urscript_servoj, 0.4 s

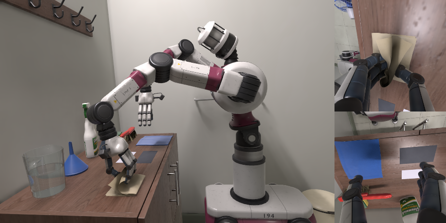R joints 145 -10 42 81 -26 -60 -39, 540 55 153, 0 0 -100, 0 100 0, 126, tips 0 -75 145, 23 74 147, 0 74 147, -23 74 147. L joints 121 -5 -49 78 43 -69 129, 540 455 31, -26 0 -96, 96 0 -26, 1, tips 0 9 144, 23 -13 146, 0 -10 147, -23 -13 146. Torso joints 167. Camera 278 1098 344, 15 -98 -14, -99 -14 -7
servoj([2.5362, -0.1761, 0.7306, 1.4162, -0.4514, -1.0534, -0.6792]) # right
rq_move(0) # right
set_thumb([0.000, -0.075, 0.145]) # right
set_index([0.023, 0.074, 0.147]) # right
set_middle([0.000, 0.074, 0.147]) # right
set_ring([-0.023, 0.074, 0.147]) # right
servoj([2.1171, -0.0837, -0.8518, 1.3679, 0.7577, -1.2001, 2.2566]) # left
rq_move(253) # left
set_thumb([0.000, 0.009, 0.144]) # left
set_index([0.023, -0.013, 0.146]) # left
set_middle([0.000, -0.010, 0.147]) # left
set_ring([-0.023, -0.013, 0.146]) # left
set_torso([0.167])

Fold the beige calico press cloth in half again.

servoj([2.5352, -0.1764, 0.7303, 1.4147, -0.4514, -1.0541, -0.6796]) # right
servoj([2.1862, -0.0841, -0.8121, 1.4763, 0.8490, -1.0456, 2.1742]) # left
rq_move(179) # left
set_thumb([0.000, 0.027, 0.145]) # left
set_index([0.023, -0.024, 0.147]) # left
set_middle([0.000, -0.026, 0.146]) # left
set_ring([-0.023, -0.024, 0.147]) # left
